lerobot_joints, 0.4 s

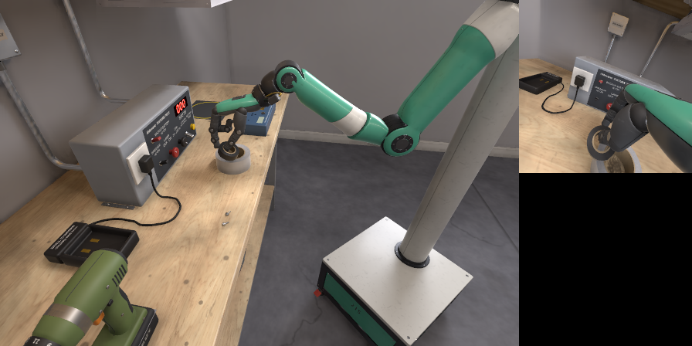R joints 37 17 106 3 -71 13, 645 -375 1015, 33 -2 -94, 66 -71 25, 0, tips 22 43 153, 24 72 155, 9 56 79. Camera 935 260 1428, -44 -66 -60, -83 56 -1
{"j1.pos": 37.3, "j2.pos": 17.4, "j3.pos": 106.1, "j4.pos": 3.1, "j5.pos": -70.8, "j6.pos": 13.4, "grip.pos": 0, "thumb_x.pos": 21.8, "thumb_y.pos": 43.3, "thumb_z.pos": 152.9, "index_x.pos": 24.1, "index_y.pos": 72.3, "index_z.pos": 154.7, "middle_x.pos": 8.8, "middle_y.pos": 56.0, "middle_z.pos": 78.6}

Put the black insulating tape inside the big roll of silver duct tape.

{"j1.pos": 45.2, "j2.pos": 15.4, "j3.pos": 107.0, "j4.pos": 9.8, "j5.pos": -67.7, "j6.pos": 4.4, "grip.pos": 0, "thumb_x.pos": 23.0, "thumb_y.pos": 51.3, "thumb_z.pos": 150.5, "index_x.pos": 25.1, "index_y.pos": 64.2, "index_z.pos": 152.3, "middle_x.pos": 8.7, "middle_y.pos": 56.1, "middle_z.pos": 79.1}
